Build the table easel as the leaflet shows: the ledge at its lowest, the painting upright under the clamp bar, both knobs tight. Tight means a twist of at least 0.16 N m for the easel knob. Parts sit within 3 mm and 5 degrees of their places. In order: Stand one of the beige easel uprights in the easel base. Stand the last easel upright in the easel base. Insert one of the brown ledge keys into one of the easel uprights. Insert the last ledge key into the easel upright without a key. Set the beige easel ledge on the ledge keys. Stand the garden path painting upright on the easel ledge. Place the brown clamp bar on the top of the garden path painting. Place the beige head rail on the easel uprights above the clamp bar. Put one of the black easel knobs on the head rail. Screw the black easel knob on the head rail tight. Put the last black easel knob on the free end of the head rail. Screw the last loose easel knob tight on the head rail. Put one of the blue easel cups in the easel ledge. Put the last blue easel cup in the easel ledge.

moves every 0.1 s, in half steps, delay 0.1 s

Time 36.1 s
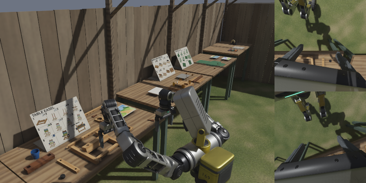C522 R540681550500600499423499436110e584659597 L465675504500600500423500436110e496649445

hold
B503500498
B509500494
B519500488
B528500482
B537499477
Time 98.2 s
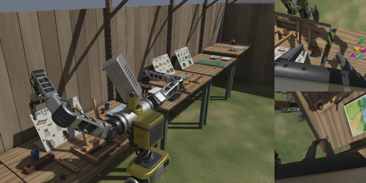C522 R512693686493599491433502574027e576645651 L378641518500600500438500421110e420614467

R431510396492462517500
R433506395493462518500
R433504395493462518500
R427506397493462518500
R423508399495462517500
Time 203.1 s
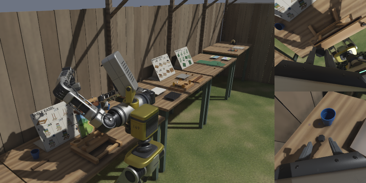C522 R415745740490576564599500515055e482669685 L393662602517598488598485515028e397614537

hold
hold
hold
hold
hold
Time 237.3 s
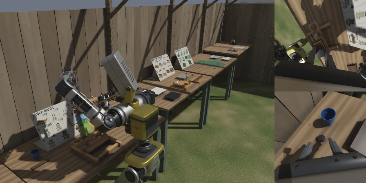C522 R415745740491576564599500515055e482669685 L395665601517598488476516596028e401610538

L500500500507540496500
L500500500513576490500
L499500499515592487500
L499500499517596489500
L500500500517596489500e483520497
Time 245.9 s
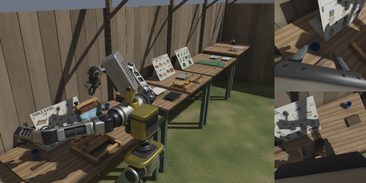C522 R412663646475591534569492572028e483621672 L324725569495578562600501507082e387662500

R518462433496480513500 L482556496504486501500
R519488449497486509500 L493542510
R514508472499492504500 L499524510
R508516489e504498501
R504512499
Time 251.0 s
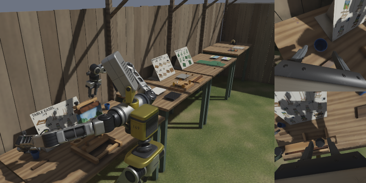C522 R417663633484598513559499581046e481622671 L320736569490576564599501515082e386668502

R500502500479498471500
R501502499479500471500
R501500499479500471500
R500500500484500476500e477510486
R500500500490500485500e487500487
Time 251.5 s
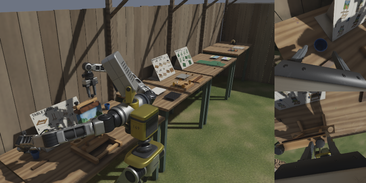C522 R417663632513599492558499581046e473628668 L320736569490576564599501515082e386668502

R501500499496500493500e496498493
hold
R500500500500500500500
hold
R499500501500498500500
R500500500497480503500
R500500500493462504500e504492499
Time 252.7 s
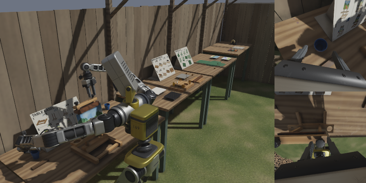C522 R417663632518598489541503591046e472626666 L320736569490576564599501515082e386668502

R500500500500500500460
R500500500500500500462
hold
R500500500500506500500
R500502500507538496500
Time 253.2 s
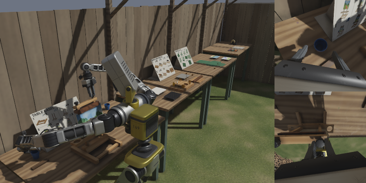C522 R417663632518598489541503591029e472626666 L320736569490576564599501515082e386668502

R500502500514576491500e508482494
R500502500517594489500e511476491
R500502500518598487500e510478490
R500502500518598487500e510478487
R500502500517598489500e510478487
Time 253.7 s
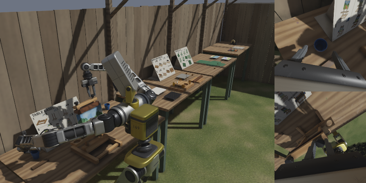C522 R417663632518598488589489545029e474622664 L320736569490576564599501515082e386668503

R500502500517598489500e510478487
R500502500518596487500e508478486
R500502500520596488500e508478483
R500502500520598488500e510478482
R500502500518598487500e508480483
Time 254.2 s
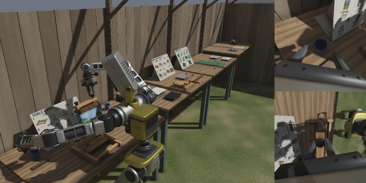C522 R417663632519597488585477453029e476616660 L320736569490576564599501515082e386668502

R500502500518598487500e506488491
R500502500520598488500e503500503
R500502500520598488500e501500501
R501502501518598490500e503498500
R500502500520596488500e503498500
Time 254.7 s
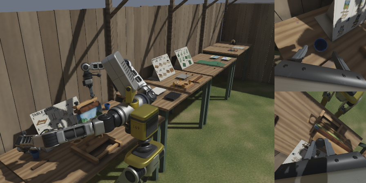C522 R417663632519597487508485401029e477613658 L320736569490576564599501515082e386668502

R500502500518596487500e500500500
R500502500518598487500e500500500
R501502501518598487500e501500499
R501502501518598487500e501500499
R500502500518598487500e500502503
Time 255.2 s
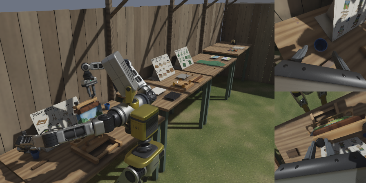C522 R417663632518597486424504435029e477613658 L320736569490576564599501515082e386668502

R500502500518598487500e499500501
R500502500518598487500e500500500
R500502500520598488500e500502500
R500502500518596487500e501494493
R500502500518596487500e504482484
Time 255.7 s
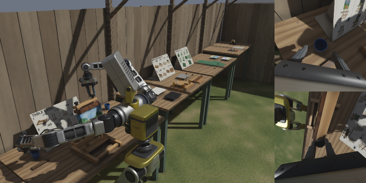C522 R417663632517598487405520525029e477613658 L320736569490576564599501515082e386668502

R500502500518598487500e505478477
R501502499517594489500e507480476
R500502500513560493500
R500502500506522497500
hold
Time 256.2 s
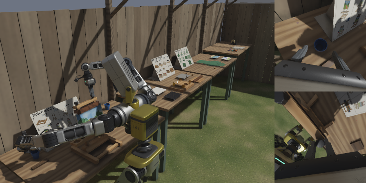C522 R417663632517598488456519588029e478609653 L320736569490576564599501515082e386668502

hold
R500502500493456507516
R500502500486414511500
R500502500483402511500e495520523
R500500500482402513500e495518520
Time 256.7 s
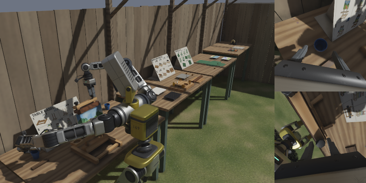C522 R417664632517598488432521570045e477611656 L320736569490576564599501515082e386668502

R500498500482402513500e493520521 L500500500
R499500501482402513500e492522520
R500500500482402513500e492524517
R500500500482402513500e492524517
R500500500483402511500e490522516
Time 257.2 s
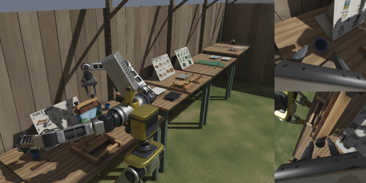C522 R417663632517598487403514482045e476617661 L320736569490576564599501515082e386668502

R500500500483404511500e489522514
R500502500483402511500e490524513
R499500499482402513500e492524511
R499500499482402513500e492522509
R500500500483404511500e492522509
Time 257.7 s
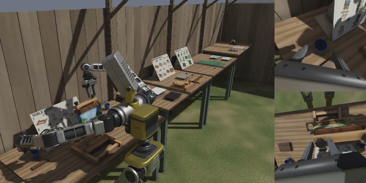C522 R417663632518598487458495409045e473623665 L320736569490576564599501515082e386668502

R501500501483404511500e492520509
R501500501482402513500e496510504
R500500500482402513500e499504501
R500498500483402511500e499498499
R500500500483402511500e499500499
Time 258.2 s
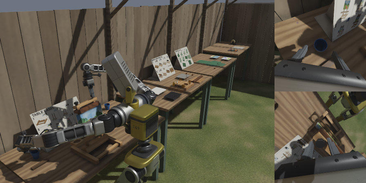C522 R417663632518597487549480415045e472627667 L320736569490576564599501515082e386668502

R500502500482402513500e500500500
R500500500482402513500e500500500
R500498500482402513500e500498500
R500500500482402513500e500500500
R500502500483404511500e500500500
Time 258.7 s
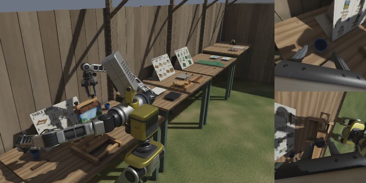C522 R417663632519598488598481494045e472627667 L320736569490576564599501515082e386668502

R500500500483404511500e500502500
R500500500482402513500e501500501
R500500500482402513500e501500501
R500500500485410513500e501500501
R500500500490444507500
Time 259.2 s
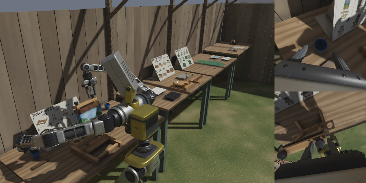C522 R417663632518598488563498578045e471627667 L320736569490576564599501515082e386668502

R500500500496480501500
hold
hold
R500500500500502500460
R500500500500500500460
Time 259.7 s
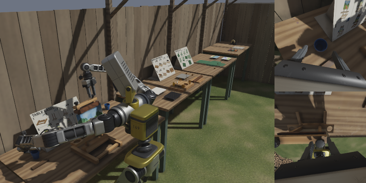C522 R417663632518598488541503591045e471628667 L320736569490576564599501515082e386668502

R501500501500500500460
R500500500500500500490
R500500500501508499490
R500500500508542494490e507486496
R500502500515578490500e510478493
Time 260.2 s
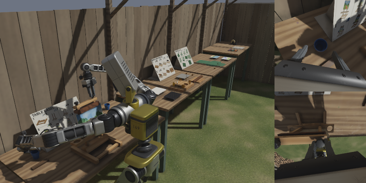C522 R417663632518598488548502588028e471628667 L320736569490576564599501515082e386668502

R500502500517594489500e511478491
R499502501518598487500e510478490
R499502501518598487500e508478489
R500502500520598488500e508478489
R500502500520598488500e508478486
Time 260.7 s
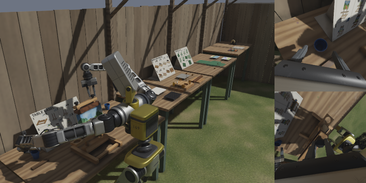C522 R417663632519597488597483516027e474622664 L320736569490576564599501515082e386668502

R500502500518598487500e508476486
R500502500518596487500e507476484
R500502500518596487500e508478483
R500502500518598487500e508478480
R500502500520598488500e506486486
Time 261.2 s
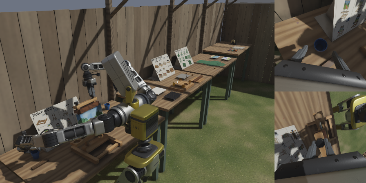C522 R417663632519597487566477429027e476615660 L320736569490576564599501515082e386668503

R500502500520598488500e504492493
R499502501520598488500e501498499
R499500501520598488500e501496499
R500500500520596488500e501496499
R500500500520596488500e501500501
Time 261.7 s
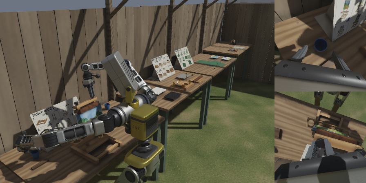C522 R417664632519597486478490403027e477613658 L320736569490576564599501515082e386668502

R500500503520598488500e503500500
R500500503520598488500e501498499
R500500500520598488500e499500501
R500500500518598487500e499498499
R500500500518598487500e500498497
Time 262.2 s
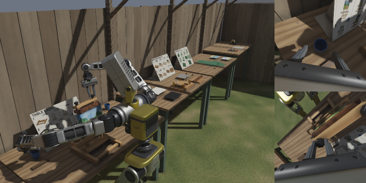C522 R417664632517598486409511461027e477613658 L320736569490576564599501515082e386668502

R500500500518598487500e500500497
R500500500518598487500e499500499
R500500500518598487500e500500500
R500500500518596487500
R500500500518598487500
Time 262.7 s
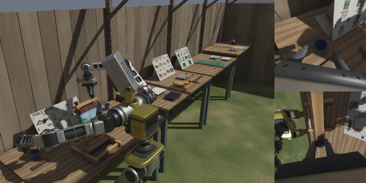C522 R417664632517598487418521552027e477613658 L320736569490576564599501515082e386668502

R500500500517592489500
R500500500513556493500
hold
hold
hold
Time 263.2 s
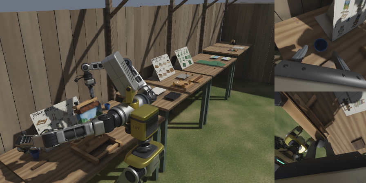C522 R417664632517598488457519589027e478610655 L320736569490576564599501515082e386668502

R500500503493458507518e500504506
R500500503486416511500e497514517
R500500500483404511500e493520521
R500502497483402511500e492522523
R501500499482402513500e493522521
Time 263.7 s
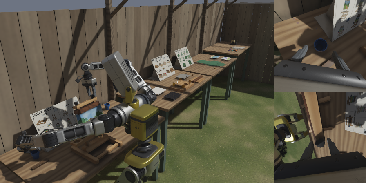C522 R417664632517598487414521547045e477613658 L320736569490576564599501515082e386668502

R501500501482402513500e493522518
R500500500483402511500e492524517
R500500500483404511500e490524516
R500500500482404513500e492522514
R500500500482402513500e490522513
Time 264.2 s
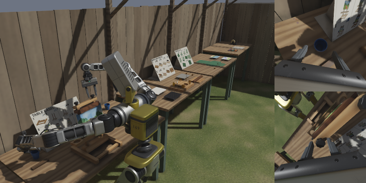C522 R417664632517598487411510455045e475619663 L320736569490576564599501515082e386668502

R500500500483402511500e489522511
R500502500483402511500e490522510
R500502500482402513500e492524509
R500502500482402513500e492524509
R500500500483404511500e494510503
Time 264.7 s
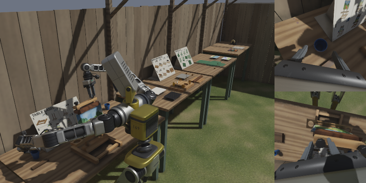C522 R417664632518598487485489402045e473626666 L320736569490576564599501515082e386668502

R501500499483404511500e497502500
R499500499483402511500e499500499
R499500501482402513500e497500500
R500500500482402513500e500498500
R500500500482402513500e500500500
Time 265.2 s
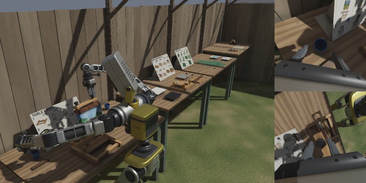C522 R417664632518597487571478433045e472627667 L320736569490576564599501515082e386668502

R500500500483402511500e499498499
R500500500483402511500e499500499
R500500500482402513500e501500499
R500500500482402513500e501502501
R500498500482404513500e501498501
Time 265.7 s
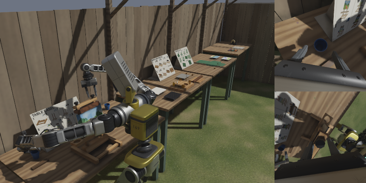C522 R417664632519598488596484523045e472627666 L320736569490576564599501515082e386668502

R500500500482404513500e500500500
R500500500482402513500e500500500
R500498500485408513500e500500500
R500498500490444507500
R500500500
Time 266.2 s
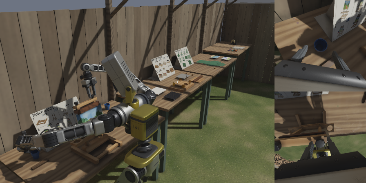C522 R417664632517598489544503590045e472627667 L320736569490576564599501515082e386668502

R500502500500498500500
hold
R500500500500500500460
R500500500500500500460
R500500500500500500460
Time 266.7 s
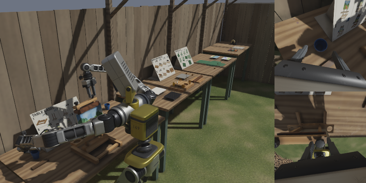C522 R417664632518598489541503591030e471628667 L320736569490576564599501515082e386668502

R500500500500500500490
R500500500500508500490
R500500500507542496490e506488497
R500500500515578490500e508478491
R500500500517594489500e508476491
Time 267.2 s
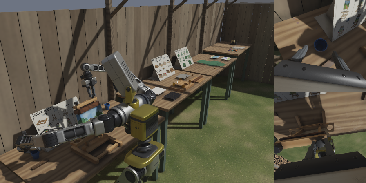C522 R417664632518598488561498580028e472627666 L320736569490576564599501515082e386668502

R500500500518598487500e510478490
R499500501518598487500e508478489
R499500501518598487500e508478489
R500500500520598488500e510476487
R500500500520598488500e510476484
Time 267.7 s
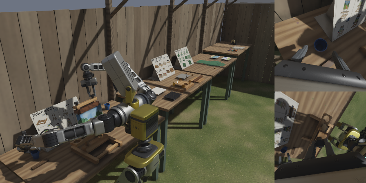C522 R417664632519597488598480497028e474621664 L320736569490576564599501515082e386668503

R500502500518598487500e510476484
R499502501517598489500e508478483
R500502503520596488500e510478482
R501502501520596488500e506486489
R500502500520598488500e504490493
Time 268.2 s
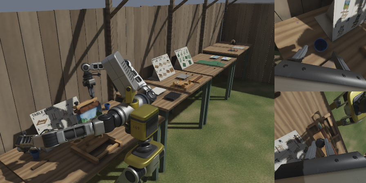C522 R417664632519597487551479417028e476614659 L320736569490576564599501515082e386668502

R500502500518598487500e500498497
R500502500518598487500e499502501
R500502500518598487500e501500499
R500500500518596487500e500500500
R500500500518596487500e500502503
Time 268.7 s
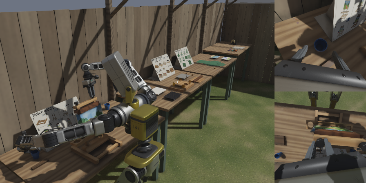C522 R417664632518597486460495408028e477613658 L320736569490576564599501515082e386668502

R500502500518598487500e503498500
R501502499518598487500e500500500
R501502499518598487500e501498499
R501502501518598487500e503498500
R500502500518598487500e500502503
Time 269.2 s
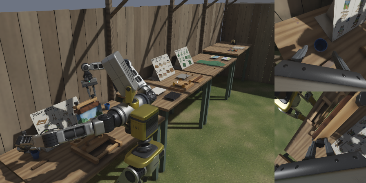C522 R417664632517598487403514479028e477613658 L320736569490576564599501515082e386668502

R500502500518598487500e500500500
R500502500520598488500e501498499
R500502500520598488500e503492491
R500502500518598487500e505484480
R500502500517590489500e505480477
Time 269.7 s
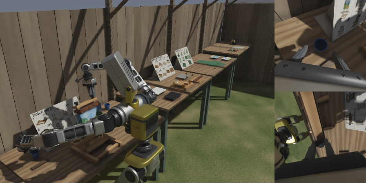C522 R417664632517598487429521568028e477612657 L320736569490576564599501515082e386668503

R500502500511556494500
hold
hold
hold
R500502500493458504517
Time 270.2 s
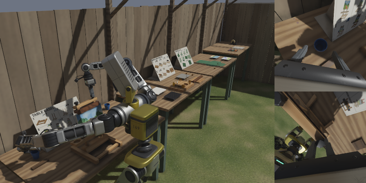C522 R417664632517598488458519589028e478610654 L320736569490576564599501515082e386668502

R500502500486416511500
R499502501482402513500e495520523
R499498501482402513500e493518516
R500498500482402513500e493522518
R500500500482402513500e492524520
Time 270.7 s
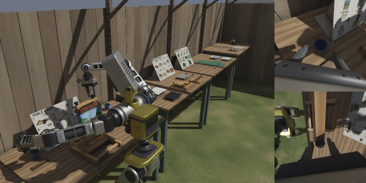C522 R417664632517598487406520529045e477614659 L320736569490576564599501515082e386668503

R500500500483402511500e492524517
R500500500483402511500e490524516
R500500500482402513500e492524514
R500500500482404513500e493522513
R500502500483404511500e492522511
